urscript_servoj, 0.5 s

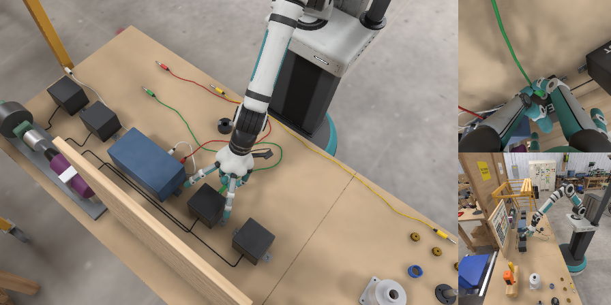R joints -16 35 98 -13 28 26, 690 151 51, 37 0 -93, 93 1 37, 158, tips 0 28 98, 9 -7 146, 69 95 129, -69 95 130, -8 -7 145. Torso joints 673. Base. Camera 1014 408 1008, -38 -29 -88, -63 78 1
servoj([-0.2725, 0.6045, 1.7044, -0.2198, 0.4808, 0.4454])
rq_move(0)
set_thumb([0.000, 0.028, 0.098])
set_index([0.009, -0.007, 0.146])
set_middle([0.069, 0.095, 0.129])
set_ring([-0.069, 0.095, 0.130])
set_little([-0.008, -0.007, 0.145])
set_torso([0.673])
set_base([0.000, 0.000, 0.0000])

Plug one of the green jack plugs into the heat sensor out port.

servoj([-0.2629, 0.6456, 1.6241, -0.2014, 0.5095, 0.4168])
rq_move(1)
set_thumb([0.000, 0.028, 0.099])
set_index([-0.001, 0.000, 0.139])
set_ring([-0.069, 0.094, 0.129])
set_little([0.002, 0.001, 0.138])
set_base([0.000, 0.000, -0.0003])
